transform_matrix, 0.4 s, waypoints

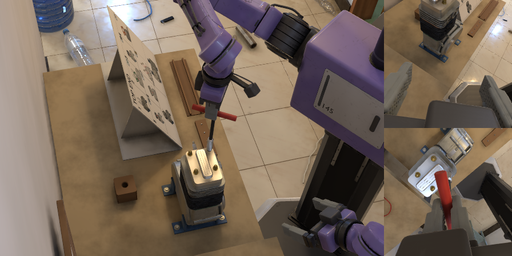R 361 -249 454, 0 -1 -100, -91 -41 0, 13. L 395 63 365, -10 -80 -59, -99 13 0, 94. Base. Camera 1100 268 1592, -47 -37 -80, -66 75 5
right matrix: 0.405 -0.914 0.002 0.361 -0.914 -0.405 -0.009 -0.249 0.009 0.002 -1.000 0.454; gripper: 0.013
left matrix: -0.078 -0.992 -0.103 0.395 -0.586 0.129 -0.800 0.063 0.807 -0.002 -0.591 0.365; gripper: 0.094
base: 0.000 0.000 0.000

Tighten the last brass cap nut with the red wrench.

right matrix: -0.542 -0.841 0.003 0.358 -0.841 0.542 0.004 -0.248 -0.005 0.000 -1.000 0.454; gripper: 0.010
left matrix: -0.078 -0.992 -0.104 0.395 -0.585 0.129 -0.801 0.063 0.807 -0.002 -0.590 0.365
